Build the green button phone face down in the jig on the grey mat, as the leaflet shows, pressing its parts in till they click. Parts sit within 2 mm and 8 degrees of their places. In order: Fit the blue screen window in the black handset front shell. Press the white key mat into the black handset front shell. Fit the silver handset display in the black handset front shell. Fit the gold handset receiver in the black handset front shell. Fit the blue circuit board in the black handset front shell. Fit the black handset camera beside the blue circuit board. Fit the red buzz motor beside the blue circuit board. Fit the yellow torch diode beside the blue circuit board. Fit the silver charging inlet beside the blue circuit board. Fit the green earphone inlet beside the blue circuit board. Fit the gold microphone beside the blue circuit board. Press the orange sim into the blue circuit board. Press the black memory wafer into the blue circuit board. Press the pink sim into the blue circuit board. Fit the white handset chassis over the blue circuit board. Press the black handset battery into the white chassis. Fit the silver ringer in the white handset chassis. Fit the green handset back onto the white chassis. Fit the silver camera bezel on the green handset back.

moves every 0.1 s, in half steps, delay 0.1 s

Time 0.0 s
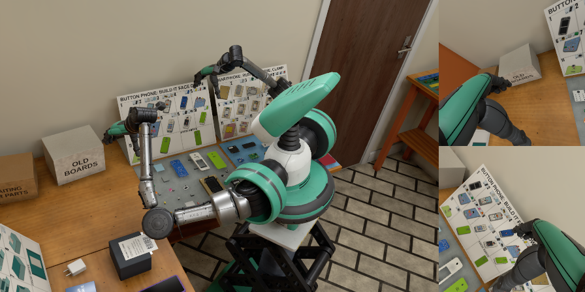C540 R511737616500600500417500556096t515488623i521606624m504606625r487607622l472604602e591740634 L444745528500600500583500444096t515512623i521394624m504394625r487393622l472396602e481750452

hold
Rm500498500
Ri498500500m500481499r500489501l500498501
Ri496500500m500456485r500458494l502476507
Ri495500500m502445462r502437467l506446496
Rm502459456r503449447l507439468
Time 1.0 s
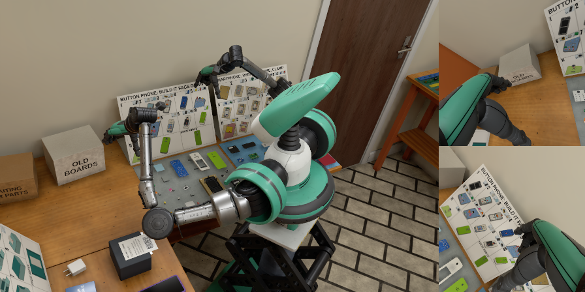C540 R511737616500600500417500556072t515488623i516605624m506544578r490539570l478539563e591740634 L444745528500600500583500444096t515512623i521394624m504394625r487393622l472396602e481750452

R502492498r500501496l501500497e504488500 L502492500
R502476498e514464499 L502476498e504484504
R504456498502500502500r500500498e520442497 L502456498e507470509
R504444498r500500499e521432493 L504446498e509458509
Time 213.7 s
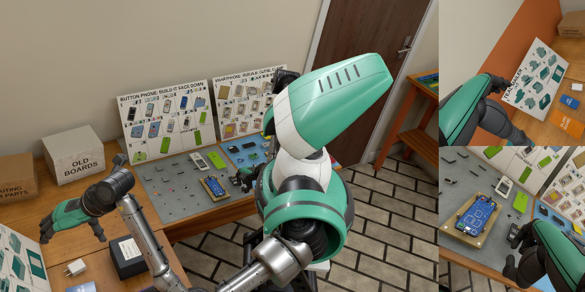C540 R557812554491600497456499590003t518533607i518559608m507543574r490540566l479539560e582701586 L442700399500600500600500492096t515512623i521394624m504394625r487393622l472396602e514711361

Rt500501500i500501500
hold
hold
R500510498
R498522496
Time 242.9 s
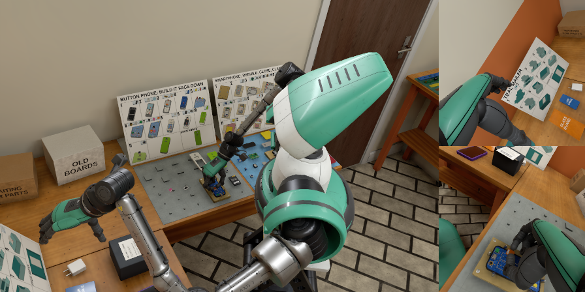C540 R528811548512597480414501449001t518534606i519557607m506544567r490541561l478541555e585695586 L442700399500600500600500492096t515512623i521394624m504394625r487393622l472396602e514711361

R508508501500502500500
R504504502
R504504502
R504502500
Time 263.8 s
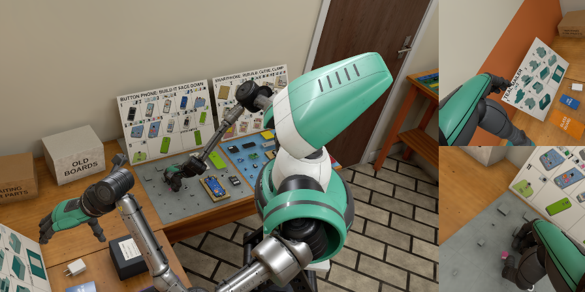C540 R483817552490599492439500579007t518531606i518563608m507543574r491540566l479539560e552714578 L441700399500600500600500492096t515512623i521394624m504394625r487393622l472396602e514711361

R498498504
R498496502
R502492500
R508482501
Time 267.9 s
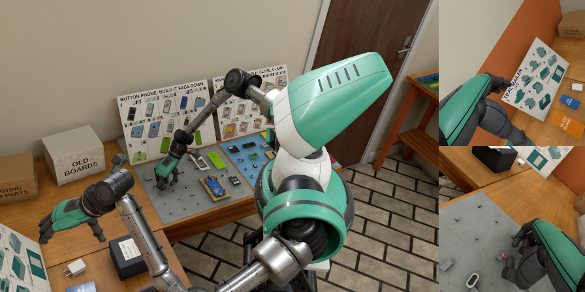C540 R480815549510599491428501431009t518530606i518564608m507543574r491540566l479539560e539700575 L441700399500600500600500492096t515512623i521394624m504394625r487393622l472396602e514711361

hold
hold
R500508500500508500500e510512505
R500516502500514502500
R502516502500512502500
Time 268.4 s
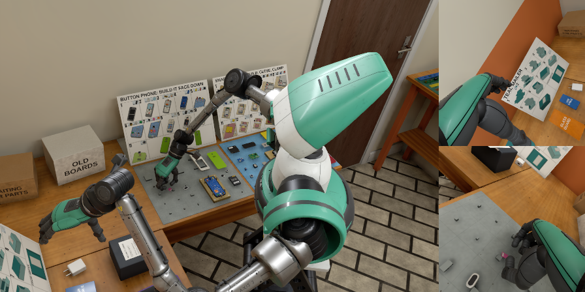C540 R480816549510599490425501434009t518530606i518564608m507543574r491540566l479539560e541702575 L441701399500600500600500492096t515512623i521394624m504394625r487393622l472396602e514711361

R500508500
R500504500500502500500e506510502
R496502498500504500500e508508503
R496500500500506500500e506506502
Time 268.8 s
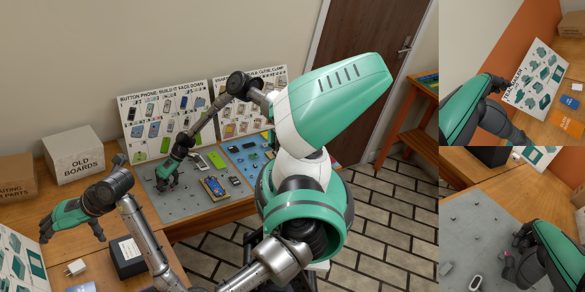C540 R480818549508599490422500437009t518530606i518564608m507543574r491540566l479539560e542703576 L441700399500600500600500492096t515512623i521394624m504394625r487393622l472396602e514711361

R496498498500506500500e504504502
R496500500500504500500e506506502
R496500498500506500500
R496500500500506500500
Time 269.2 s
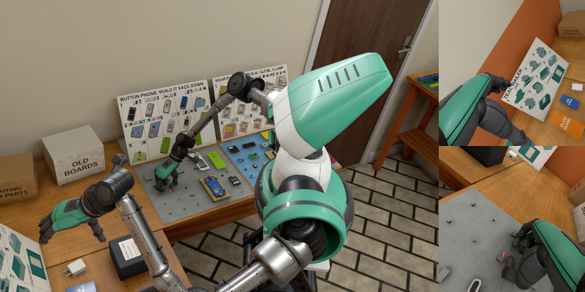C540 R479818549508599490420500440009t518530606i518564608m507543574r491540566l479539560e543704576 L442701399500600500600500492096t515512623i521394624m504394625r487393622l472396602e514711361

R494500500500506500500
R494500500500506500500
R494500498500506500500
R494500498500506500500
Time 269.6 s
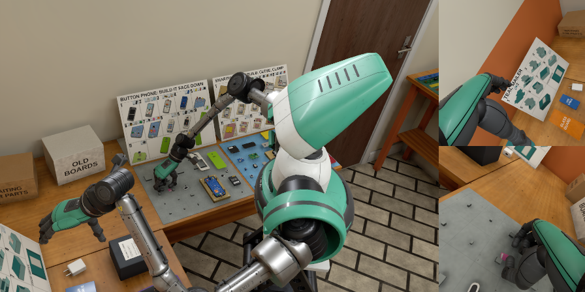C540 R478818548508599489417500444009t518530606i518564608m507543574r491540566l479539560e543704576 L441700399500600500600500492096t515512623i521394624m504394625r487393622l472396602e514711361

R494500500500506500500
R496500500
R496500500500504500500
R500500500500504500500
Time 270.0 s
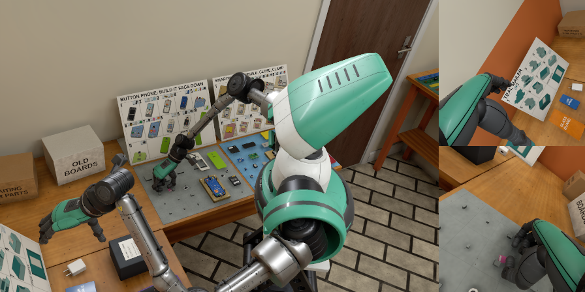C540 R477818548508599489416500446009t518530606i518564608m507543574r491540566l479539560e543705576 L441700399500600500600500492096t515512623i521394624m504394625r487393622l472396602e514711361

R502500502
R506498504
R506494504
R506484502
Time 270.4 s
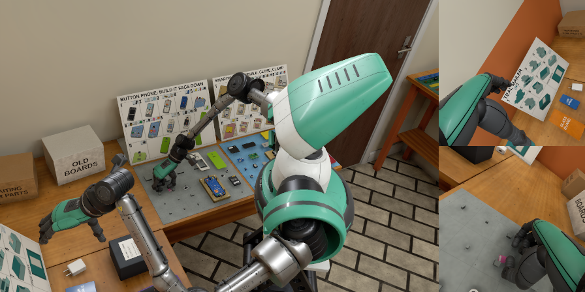C540 R477818549507599489415500448009t518530606i518564608m507543574r491540566l479539560e544704576 L441700399500600500600500492096t515512623i521394624m504394625r487393622l472396602e514711361

R504478502e513488509
R502484500e512492507
Re506498502
hold
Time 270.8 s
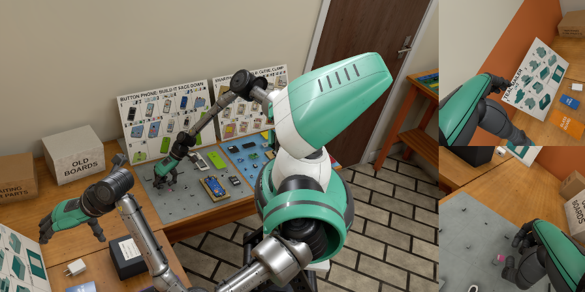C540 R478815549507599489415500448009t518530606i518564608m507543574r491540566l479539560e545702578 L442700399500600500600500492096t515512623i521394624m504394625r487393622l472396602e514711361

hold
R502498500498494500500t500501500i500499500
R502498500496486500500
R504500500496476498500
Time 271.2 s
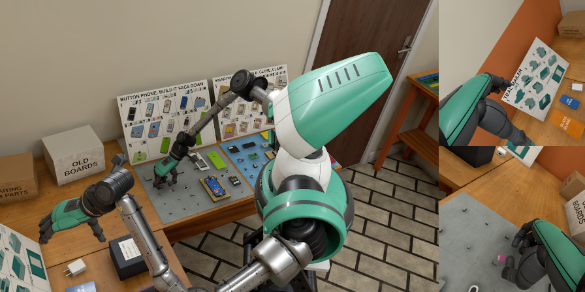C540 R478815549508599488416500445008t518530606i518564608m507543574r491540566l479539560e545703578 L441700399500600500600500492096t515512623i521394624m504394625r487393622l472396602e514711361

R506500498494470498500e494518494
R508500499494468498500
R510500501494468496500
R506498498494468496500
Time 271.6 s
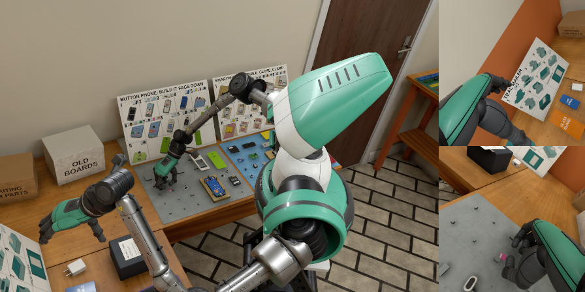C540 R480815549512598487429499429007t518531606i518563608m507543574r491540566l479539560e543706576 L441701399500600500600500492096t515512623i521394624m504394625r487393622l472396602e514711361

R506500496494468496500
R506500498494474496500
R502500498496480496500
hold
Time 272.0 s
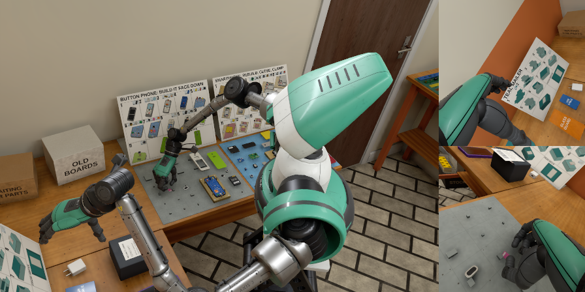C540 R481815548518597486445498416007t518531606i518563608m507543574r491540566l479539560e539709572 L441700399500600500600500492096t515512623i521394624m504394625r487393622l472396602e514711361

hold
R502500500500500500500
hold
hold
R500506502
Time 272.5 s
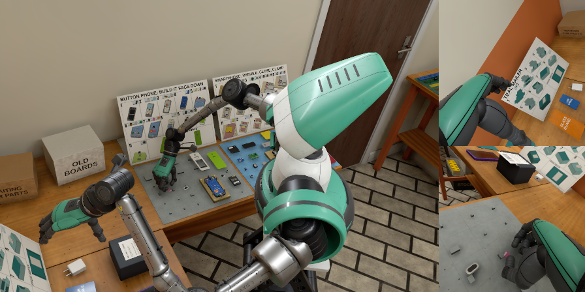C540 R481815548519597486448498415007t518531606i518563608m507543574r491540566l479539560e539709572 L442700399500600500600500492096t515512623i521394624m504394625r487393622l472396602e514711361

R500514502502500498500
R500518500504498498500
R500516500504498498500
R502514500
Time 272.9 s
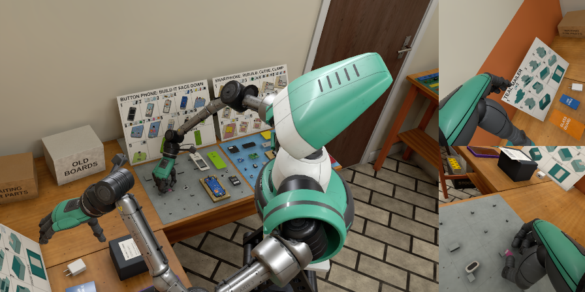C540 R481818549520597488448500414007t518531606i518563608m507543574r491540566l479539560e537711570 L441700399500600500600500492096t515512623i521394624m504394625r487393622l472396602e514711361

R502510500
R500506500
hold
Ri500501500
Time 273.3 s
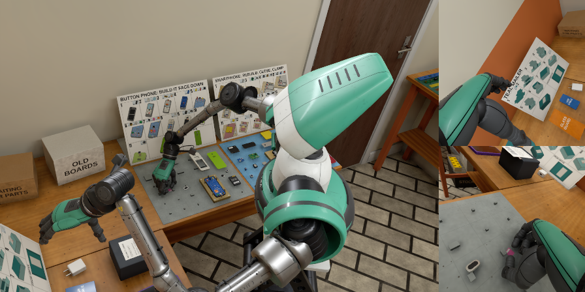C540 R481819548520597488448500414007t518531606i518563607m507543574r491540566l479539560e537712570 L442700399500600500600500492096t515512623i521394624m504394625r487393622l472396602e514711361

hold
Rt499502501i500498501
Rt499504501i500496501
hold
Rt500504500i501495500
Ri501495500
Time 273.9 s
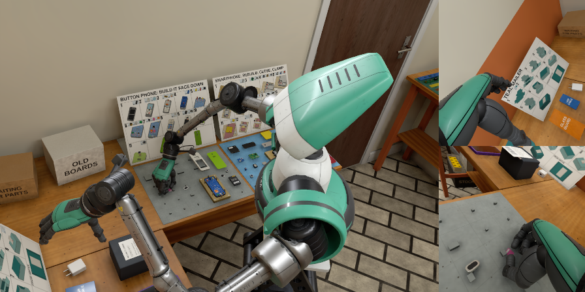C540 R481819548520597488448500414002t518534606i518560608m507543574r491540566l479539560e537712570 L442700399500600500600500492096t515512623i521394624m504394625r487393622l472396602e514711361

hold
Rt500502500i500496500
Rt500497500i500496500
Ri500496500
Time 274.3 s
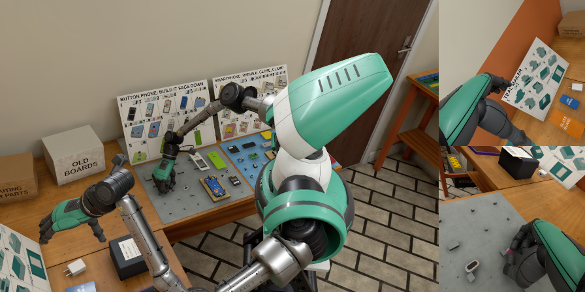C540 R481819548520597488448500414000t518536606i519555607m507543574r491540566l479539560e537712570 L442700399500600500600500492096t515512623i521394624m504394625r487393622l472396602e514711361

Rt500499500i500500501
R504502502t500503499i500499499m500500498r499500498l500500498
Rm500500497r500500497
Rm500500497l501500497
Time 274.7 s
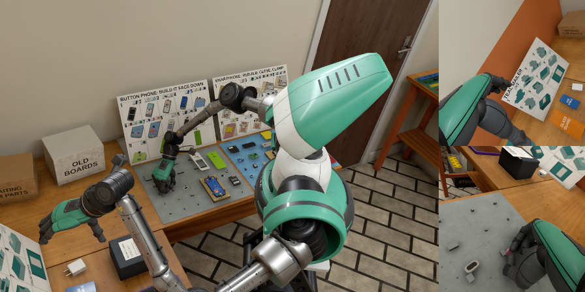C540 R481819548520597488448500414000t518535605i519553607m507543573r490540565l479539559e537712570 L441700399500600500600500492096t515512623i521394624m504394625r487393622l472396602e514711361

R500500502t500502500i500499500m500500497r500500497
R500498500m500500497r500500497l501501498
R500496500m500500497l500500498
R500494500t500502500i500499500m500500497r500501498l500501498
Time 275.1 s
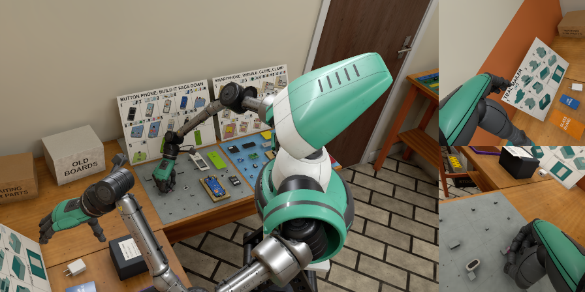C540 R481819549520597488448500414000t518537605i519552606m507543569r490540561l479540556e537712570 L441700399500600500600500492096t515512623i521394624m504394625r487393622l472396602e514711361

R500492500m500501498
R500490500t500501502i500500502m499500506r500500505l500499505
R500490500t500503501i500499501l500499505
R500488498t500504501i500499501
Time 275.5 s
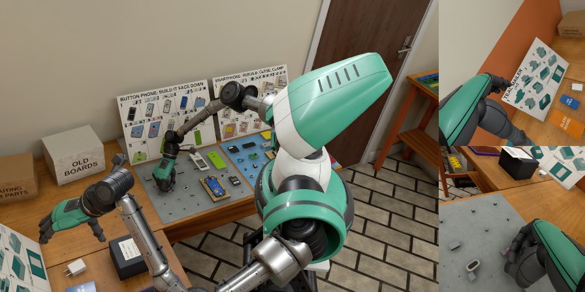C540 R481818549520597488448500414000t518538606i519552608m506543570r491540563l479539557e537710571 L441700399500600500600500492096t515512623i521394624m504394625r487393622l472396602e514711361

R500490500t500500499i500499500
R500490500t500502498i500497498m500501500r499500500l500500499
Rt500503498i501496498m500500497r500500497l500500497
Ri501496498r500500497
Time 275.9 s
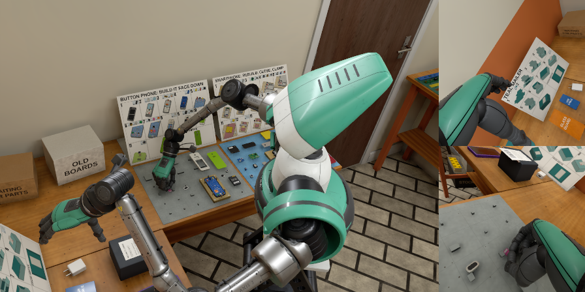C540 R481816549520597488448500414000t518540606i519552608m506543573r490540565l479539559e538709572 L441700399500600500600500492096t515512623i521394624m504394625r487393622l472396602e514711361

Rm500500497r500500497
Rm500500497r500500497l501501498
R500494500500502500500m500500497l501501498
R500466502500508502500m500500497r500501498e530482524
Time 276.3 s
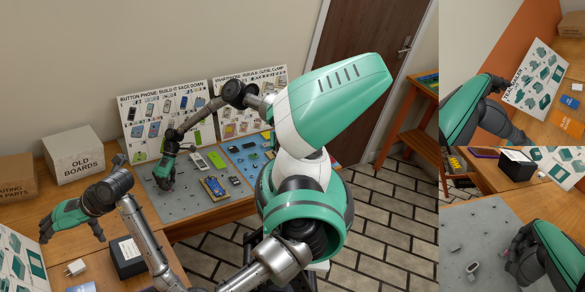C540 R481816549520597488448500414000t517540606i520551608m506543569r490540561l479540556e538709572 L441700399500600500600500492096t515512623i521394624m504394625r487393622l472396602e514711361

R500438502502516504500m500501498l500501498
R500442502504526506500r500501499
R502464500506534506500r499501499
R502484500506538506500e548484524
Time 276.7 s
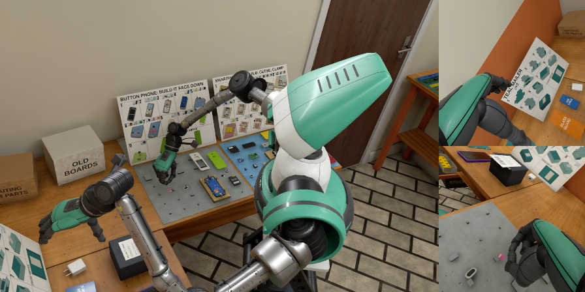C540 R481806549515598488437500422000t517540606i520551608m506544567r490541560l479541553e548701579 L442700399500600500600500492096t515512623i521394624m504394625r487393622l472396602e514711361

R500494502506538506500e545492519
R500498502504532506500
R500500500504524504500
hold
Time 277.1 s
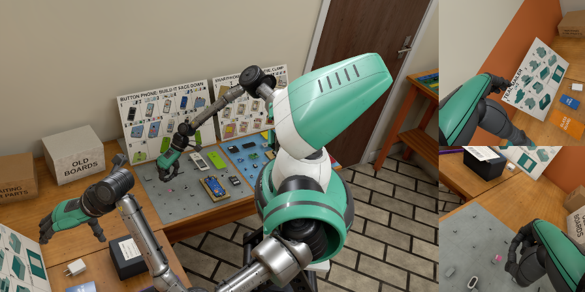C540 R481805549508599488420499440000t517540606i520551608m506544567r490541559l479541553e554699582 L442701399500600500600500492096t515512623i521394624m504394625r487393622l472396602e514712361

hold
R500500500500500500500
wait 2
Rt510507500i499505505m500498504r500500501
Rt531519498i497540513m499505534r500497515l501498505
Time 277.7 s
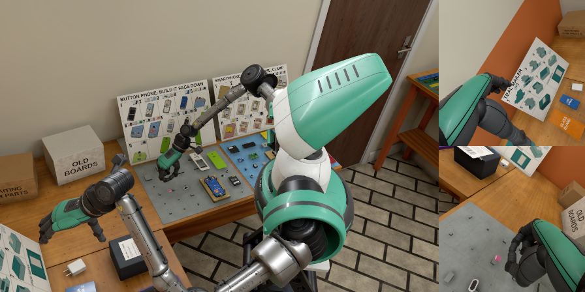C540 R481805549507599489418500443000t518540606i520551608m506544567r490541559l479541553e555699582 L441700399500600500600500492096t515512623i521394624m504394625r487393622l472396602e514711361

Rt542534489i502574503m497545558r498516550l499501529
Rt535543478i504576488m498601536r493566557l491530549
Rt513545470i508552477m499603500r493600526l481575532
Rt495534475i507519486r495583493l482580503
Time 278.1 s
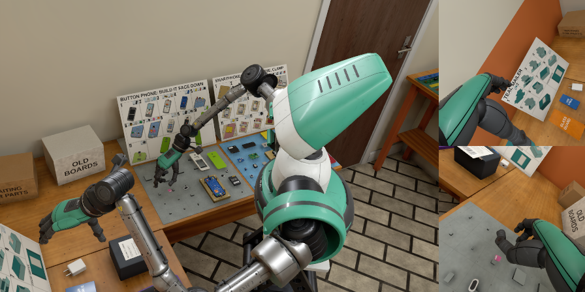C540 R481805549507599489418500443028t564578594i521629610m504613626r486577620l476553596e554699582 L441700399500600500600500492096t515512623i521394624m504394625r487393622l472396602e514711361

Rt495518483i504507493m501513491l490545489
Rt494504498i498492508m500493506r500510492l499511493
Rt497486510i491463524m499453521r501481511l501494504
Rt489471515i491430527m500412500r504434514l505464512
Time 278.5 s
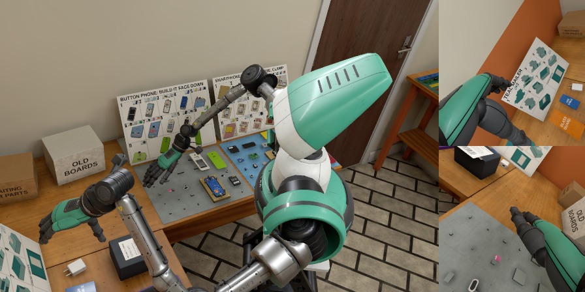C540 R481805549507599489418500443022t559602575i524636605m504642612r483639604l461615592e554699582 L441700399500600500600500492096t515512623i521394624m504394625r487393622l472396602e514711361

Rt478458509i495425515m502411467r506407481l513430494
Rt470456497i500444501m503444453r506428453l515433466
Rt476469494i501471496r503468451l504461459
Rt487483495i500490498l505491472
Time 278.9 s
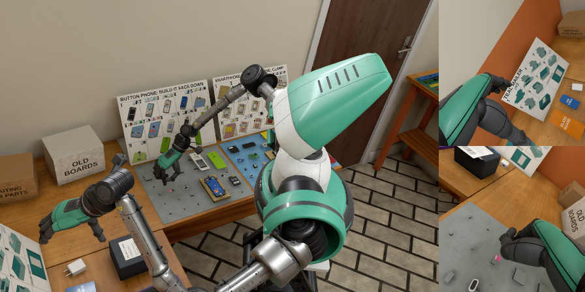C540 R481805549507599489418500443000t532556584i517555627m506545584r489542581l473540577e555699582 L441700399500600500600500492096t515512623i521394624m504394625r487393622l472396602e514711361

Rt494495498i500495499m500499494r500499492
R500500500500502500500t499498499i500498499l502500496
R502500500500508500500t498498499i500498499r500500499
R502502500500516502500t498499499
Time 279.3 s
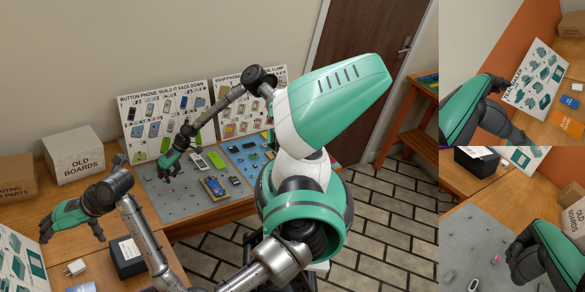C540 R481805549507599489417500444000t523545581i517548624m506543575r490540566l478539560e555699582 L441700399500600500600500492096t515512623i521394624m504394625r487393622l472396602e514711361

R502504502498524502500i500498500
R502506502498532502500t499500500e510498503
R502506502498536502500i500499500
R502506498498536504500i500501500
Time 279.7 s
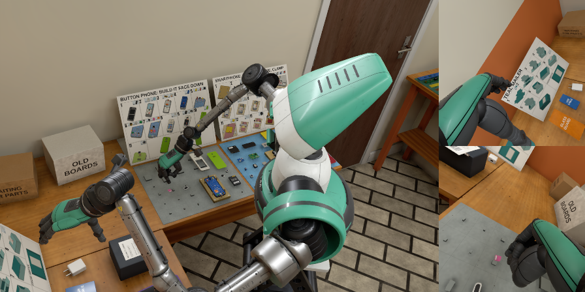C540 R481806549505599487410499457000t521545580i517547624m506543575r490540566l478539559e556699583 L441701399500600500600500492096t515512623i521394624m504394625r487393622l472396602e514711361

R502506498498536504500
R500504502500534504500e488490497
R500506502500534504500
R506510502500536502500e510510503
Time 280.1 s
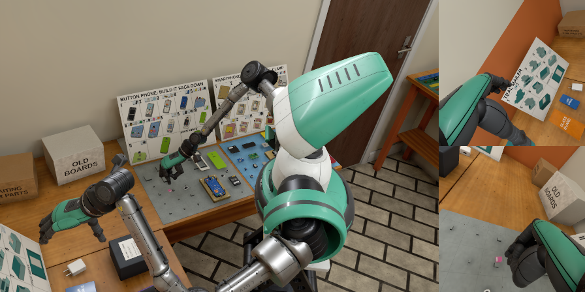C540 R481807549498599485401495484000t521544580i518546624m506543575r490540566l478539559e555696582 L441701399500600500600500492096t515512623i521394624m504394625r487393622l472396602e514711361

R506508502500536502500e510512503
R504508500502536502500i500502501e506518500
R502506498502536504500e506516500
R502504500500538504500
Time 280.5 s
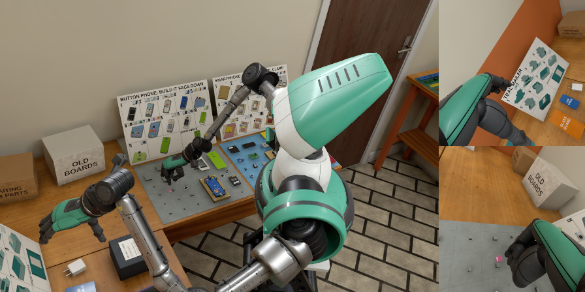C540 R481809550492599486401494510000t521544580i518546624m506543575r490540566l478539559e556699583 L442700399500600500600500492096t515512623i521394624m504394625r487393622l472396602e514711361

R502506500500538504500e504522498
R502506498500536504500
R502504500502536502500e498524496
R500500498502536502500
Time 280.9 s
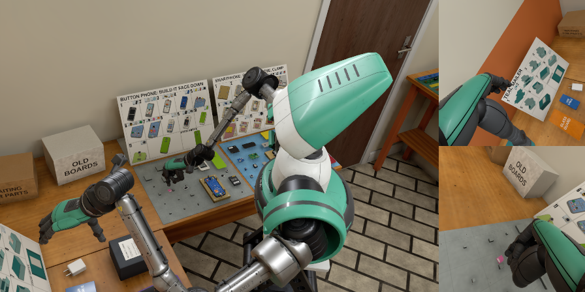C540 R481810550487598488406492533000t521544580i518548625m506543575r490540566l478539559e556702582 L441700399500600500600500492096t515512623i521394624m504394625r487393622l472396602e514711361

R502500498502536502500
R500500498502536504500
R500500498502536504500
R502504496502536502500
